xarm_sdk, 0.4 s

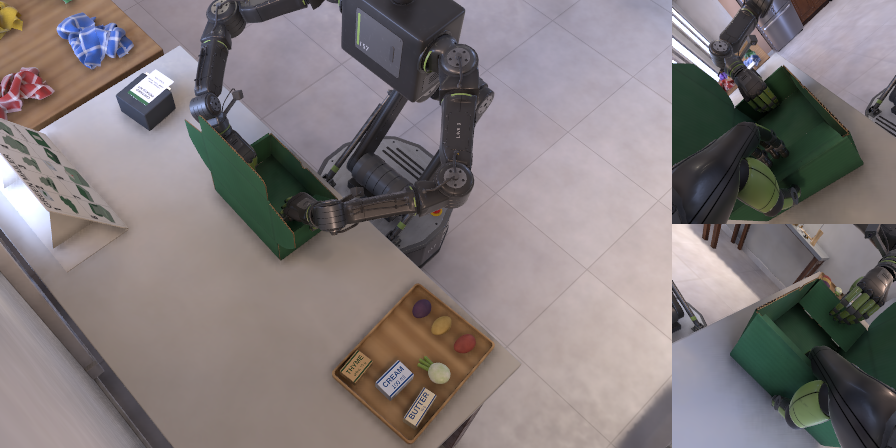R 501 -104 797, 2 0 -100, -12 99 0, 3, tips 17 38 123, 20 56 124, 5 55 123, -12 51 120, -27 56 108. L 517 160 855, 0 -7 -100, 6 100 -7, 43, tips 15 -21 124, 20 -75 125, 4 -82 125, -13 -75 122, -27 -77 109. Base. Camera 1149 892 2506, -36 -35 -87, -72 70 1
right.set_servo_cartesian([501.1, -104.1, 796.9, 180.0, 1.4, -172.9])
right.set_gripper_position(23)
right.move_thumb(17.3, 38.0, 123.0)
right.move_index(20.4, 56.4, 124.3)
right.move_middle(5.1, 54.8, 123.4)
right.move_ring(-11.7, 51.3, 119.7)
right.move_little(-27.0, 56.1, 108.4)
left.set_servo_cartesian([516.5, 160.0, 855.2, -176.2, 0.3, 176.4])
left.set_gripper_position(378)
left.move_thumb(15.3, -21.0, 123.9)
left.move_index(20.5, -74.9, 124.6)
left.move_middle(3.8, -82.3, 124.8)
left.move_ring(-12.5, -74.6, 121.7)
left.move_little(-27.3, -76.6, 109.2)
base.move(0.0, 0.0, 0.0)

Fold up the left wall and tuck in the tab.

right.set_servo_cartesian([501.3, -101.8, 791.0, 179.9, 1.6, -172.7])
right.set_gripper_position(0)
right.move_thumb(15.4, 74.9, 101.8)
right.move_index(19.6, 34.4, 113.5)
right.move_middle(5.1, 50.6, 121.4)
right.move_ring(-10.4, 45.0, 117.2)
right.move_little(-26.9, 55.9, 108.4)
left.set_servo_cartesian([517.2, 163.3, 844.2, -177.7, 0.2, 176.4])
left.set_gripper_position(205)
left.move_thumb(15.6, -29.8, 122.8)
left.move_index(20.5, -71.0, 124.6)
left.move_middle(3.8, -81.3, 124.8)
left.move_ring(-12.6, -74.9, 121.7)
left.move_little(-27.3, -76.4, 109.2)
